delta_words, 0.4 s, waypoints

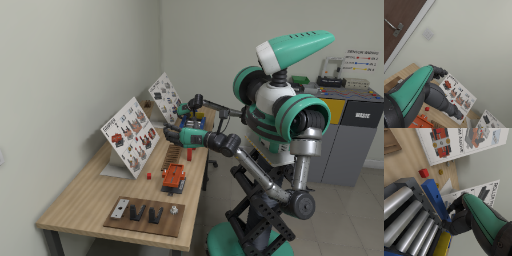R -24 740 1538, 14 77 62, -99 7 14, 7, tips 16 32 124, 15 64 125, 7 45 63, -10 43 56, -22 42 51. L -27 460 896, -36 10 93, 93 2 36, 96, tips 15 12 123, 21 -106 124, 4 -106 125, -13 -107 122, -28 -104 102. Base. Camera 1686, 1 47 88, 100 -3 0

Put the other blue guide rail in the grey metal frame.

R left 2 down 5 away 1 cw 1 close 7t501515495i502486496m500499501r500500500l501499500 L right 0 B500500500
